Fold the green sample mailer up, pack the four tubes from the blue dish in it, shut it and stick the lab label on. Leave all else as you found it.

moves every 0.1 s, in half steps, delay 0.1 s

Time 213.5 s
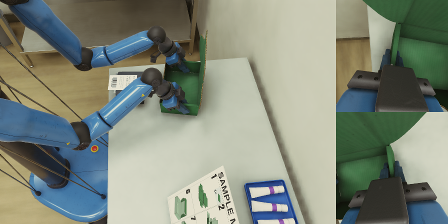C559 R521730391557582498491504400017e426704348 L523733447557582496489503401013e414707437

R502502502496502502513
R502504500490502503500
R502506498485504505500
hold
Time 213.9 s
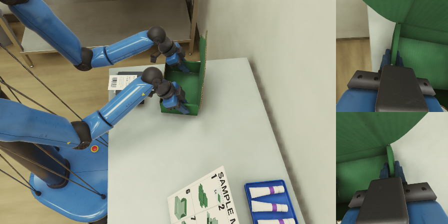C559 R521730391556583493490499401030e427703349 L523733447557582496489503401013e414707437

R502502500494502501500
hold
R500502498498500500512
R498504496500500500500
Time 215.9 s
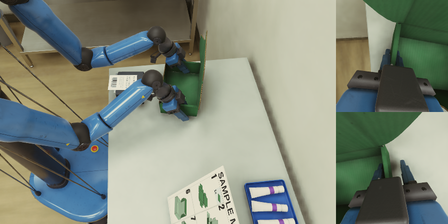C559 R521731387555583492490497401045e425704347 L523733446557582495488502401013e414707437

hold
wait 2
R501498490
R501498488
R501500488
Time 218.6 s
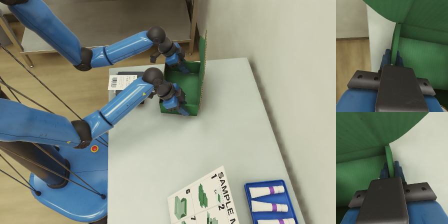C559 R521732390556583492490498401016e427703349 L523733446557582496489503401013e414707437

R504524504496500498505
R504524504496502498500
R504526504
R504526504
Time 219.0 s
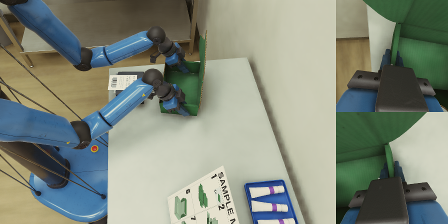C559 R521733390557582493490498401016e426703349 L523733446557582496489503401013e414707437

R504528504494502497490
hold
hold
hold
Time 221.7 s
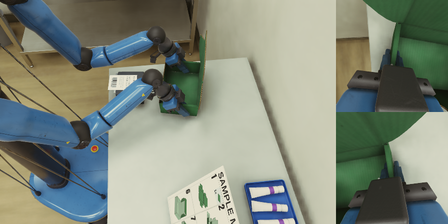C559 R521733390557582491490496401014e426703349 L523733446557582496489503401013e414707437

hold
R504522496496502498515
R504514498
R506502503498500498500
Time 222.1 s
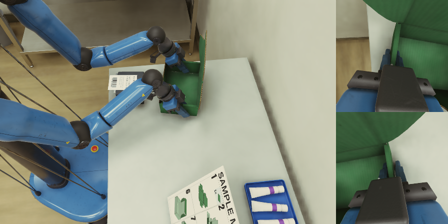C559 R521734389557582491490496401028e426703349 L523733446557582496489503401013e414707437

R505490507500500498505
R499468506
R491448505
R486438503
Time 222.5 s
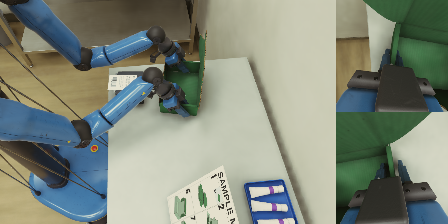C559 R521729390557582491489496401034e427703350 L523733446557582496489503401013e414707437

R484438500
R484438502
R484442498500500500503
R490458479498498500500 L498504504
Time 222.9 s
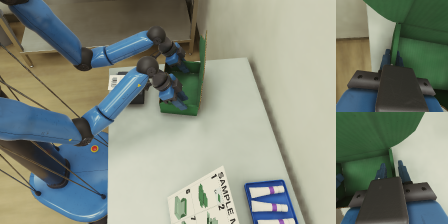C559 R517715391557581491489497401034e428702352 L523733446557582496489503401013e414707437

R495476455496496498497 L495504506504496498500
R496486443494498497500 L489504507504492498500
R496486441494498497500 L485504509502490498500
R498486443494498497500 L483504508502488498500
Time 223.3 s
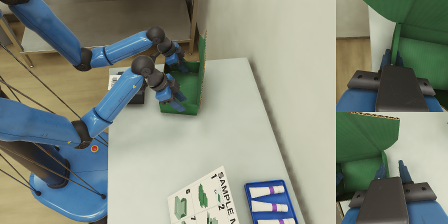C559 R516709381559580490492494401036e425704347 L521733447557582498492503400013e412708437

R502488444494498499500 L481504510502486498500
R515494449494496499500 L481504510504486498500
R531502453494496497496 L483504508504486498500
R541506452494498497500 L483506508504486498500
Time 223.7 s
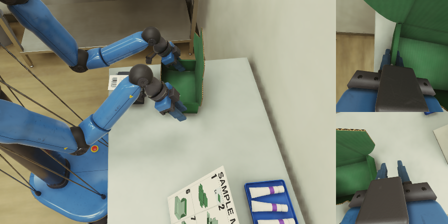C559 R517707370560579489494490401031e425705343 L517733449557582502500502400013e409709436

R541506452494498497500 L485506508504488498515
R541506454494496497500
R541506454494496497497
R541506454494498497507 L500506502
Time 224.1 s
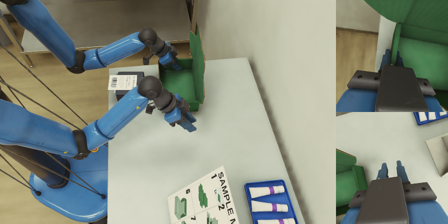C559 R525708360562578487496486401027e428705340 L515733450557582506507502400013e406709436

R541506454494498497500 L500500500502498498507
R549508457494496497500 L494478499
R556510464496496498500 L488452497
R558514468496498498500 L486436499
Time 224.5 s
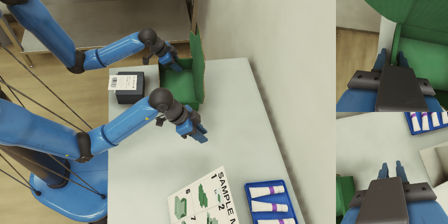C559 R537710349563576485499482402024e433703337 L514730450557582507508504400034e406709436

R556514468494498495497 L484434502
R556514466494496495507 L481438504
R558512466496496498500 L481440508
R558514468496496498500 L483446528
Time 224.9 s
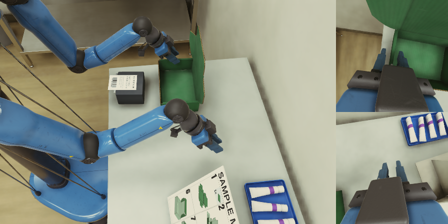C559 R548713342565574484500479402024e438700335 L510717450557582508508504400034e408709436

R558516468494498497506 L486454553
R560514466494498497500 L487458563
R558514466496496498500 L487456563
R554516467498498498500 L486456561
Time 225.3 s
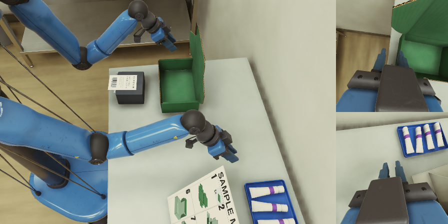C559 R563717333567572482502475403019e449694332 L506705462557582507508504400034e413707442

R552518467 L486460557
R552520467 L490476535
R551520469
R549520469500500500503
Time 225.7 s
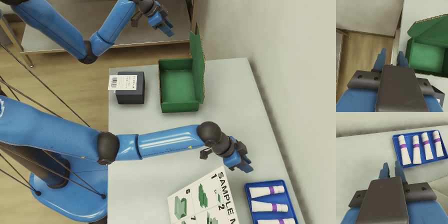C559 R575721326567572482502474403019e458686330 L504698471557582507508504400034e416705446

R545518471 L500500500
R528510483
R509502495
R498500502500500498496
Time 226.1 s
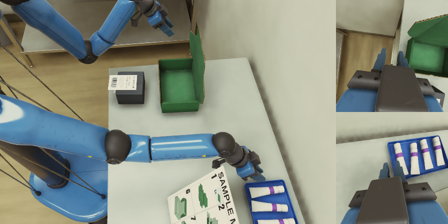C559 R583725321567572482502474403022e464680328 L504699471557582508508504400034e416705446

R498498502
hold
hold
hold
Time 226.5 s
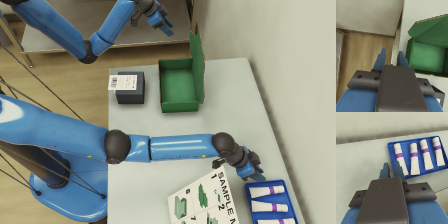C559 R583724321568572482502474403018e463680328 L504699471557582508508504400034e416705446

hold
hold
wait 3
L498498498
hold
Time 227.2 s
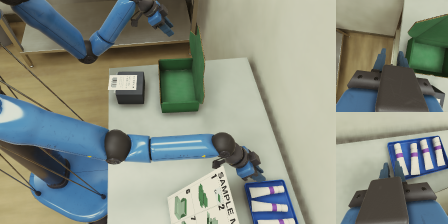C559 R583725321567572482502474403018e463680328 L504698471557582508508504400034e416705446

L500498500
hold
hold
R518512502500494502496
R532522501500488502500
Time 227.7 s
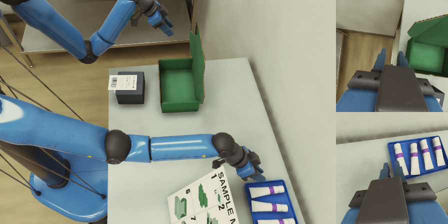C559 R584726321567572483504474404018e465678328 L504698471557582508508504400034e416705446

R524526499
R510528497500496500500
R504522496
R502514496
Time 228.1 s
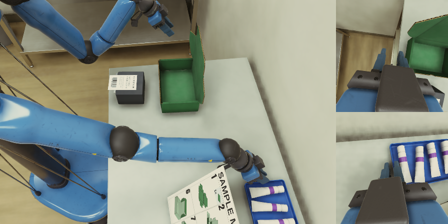C559 R588731321568572486508474404014e470671327 L504698471557582508508504400034e416705446

R500510498
R500506498500500500497
hold
hold
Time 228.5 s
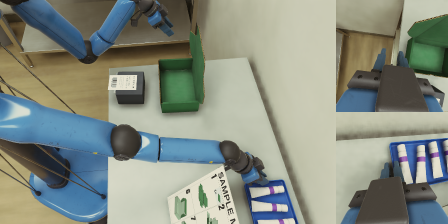C559 R588733320568572486508474404011e471670327 L504698471557582508508504400034e416705446

R498500498500500500497
hold
R500500500500500500497
R500498500
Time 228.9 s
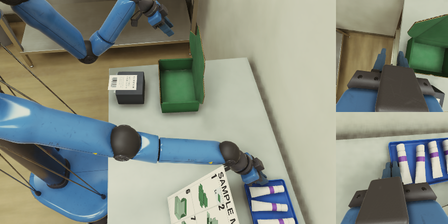C559 R588733320568572486508474404005e471670327 L504698471557582508508504400034e416705446

hold
hold
hold
R500498500498502500506
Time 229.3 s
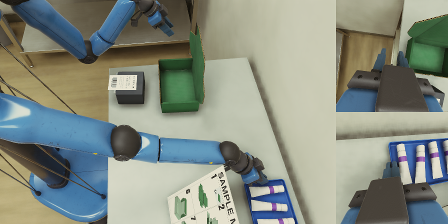C559 R588733320568572487509474404004e471670327 L504698471557582508508504400034e416705446

hold
R498498504
R495498510498502498500
R492498517
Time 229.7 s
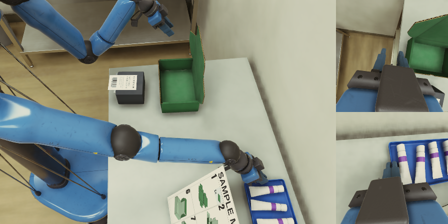C559 R588733320568572486507474404004e471670327 L504698471557582508508504400034e416705446

R489498525
R489500531
R486500535
R484500539
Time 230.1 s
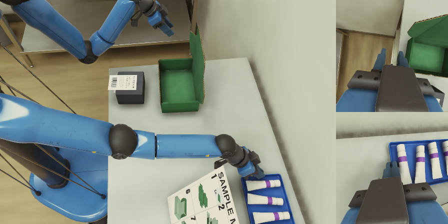C559 R585733327568572485507473404005e467675331 L504698471557582508508504400034e416705446

R482500540502498500500
R482500542504500500500
R479500548506500501500
R479498550508500501500
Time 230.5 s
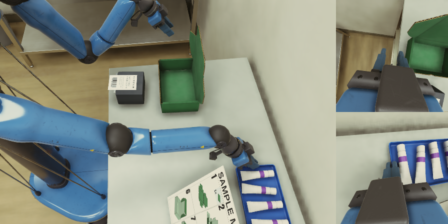C559 R582733336568572486507475403004e464679333 L504698471557582508508504400034e416705446

R479498552508500501500
R479498552508500501500
R479500552510500501500
R479500550508500501500
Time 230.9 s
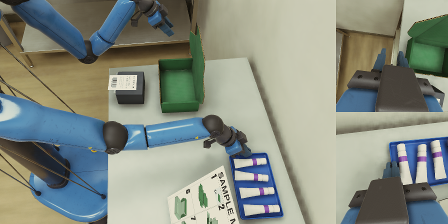C559 R577733347567573491507482402004e460684337 L504698471557582508508504400034e416705446

R479500550508498501500
R481500548508498499500
R481500546508500499500
R482500542506500501500
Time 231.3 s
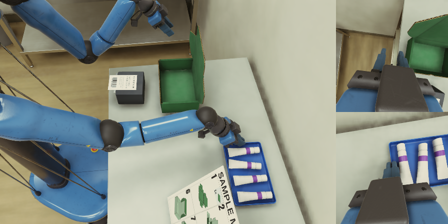C559 R573733358568574496507488401003e456686340 L504698471557582508508504400034e416705446

R484500539506500501500
R484500535504500500506
R487500529
R489500525
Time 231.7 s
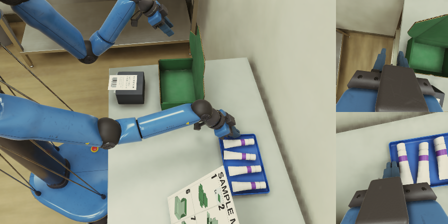C559 R569733367567574499507492401003e453688344 L504698471557582508508504400034e416705446

R492500519
R495500514
R497502508
hold
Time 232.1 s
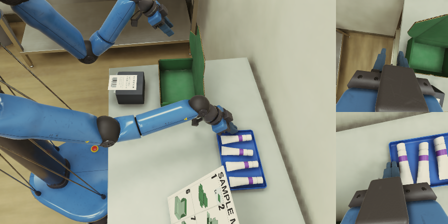C559 R568733370567574499507492401003e452689345 L504698471557582508508504400034e416705446

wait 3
R500500498500500500515
R500498496500502500509
R500484498498502500500
R500468498500500502521
R500460496503502512500
